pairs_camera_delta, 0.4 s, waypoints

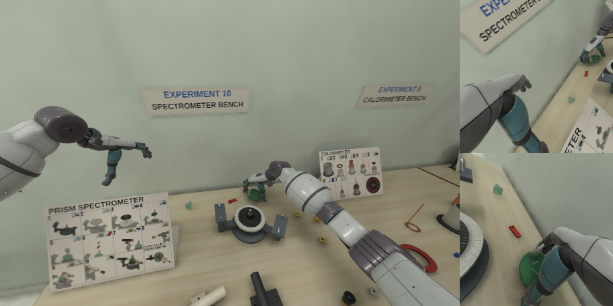R 149 249 927, 0 88 47, -78 -29 55, 114, tips 21 -9 153, 30 125 155, 6 125 155. L -392 66 608, 0 87 49, -29 47 -83, 119, tips 22 38 135, 30 -153 136, 5 -155 138. Base. Head -3 29. Camera 1558, 0 -88 -48

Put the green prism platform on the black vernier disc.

R: position x=+0 y=+0 z=+0 grip=-24 thumb thumb_x=+0 thumb_y=+14 thumb_z=+0 index index_x=+0 index_y=-13 index_z=+0 middle middle_x=+0 middle_y=-13 middle_z=+0 | L: position x=+0 y=+0 z=+0 thumb thumb_x=+0 thumb_y=+0 thumb_z=+0 middle middle_x=+0 middle_y=+0 middle_z=+0 | base forward=+0 left=+0 turn_left=+0.0
